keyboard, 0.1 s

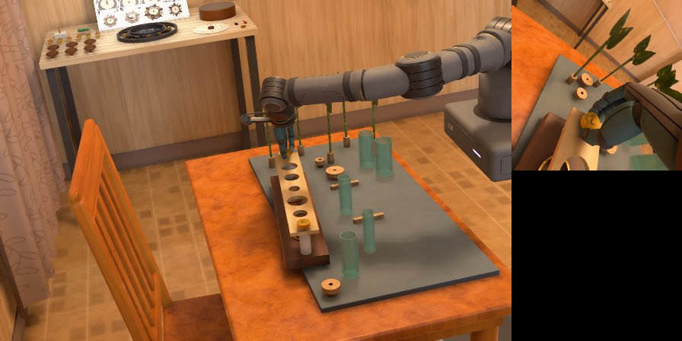R -7 733 1615, 0 100 0, 22 0 98, 20, tips 14 23 104, 18 56 105, 3 55 105. Base. Camera 845, -5 43 90, 99 11 0

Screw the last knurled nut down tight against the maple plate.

> z2 thumb 0 -10 2 index 0 9 2 middle -1 4 1
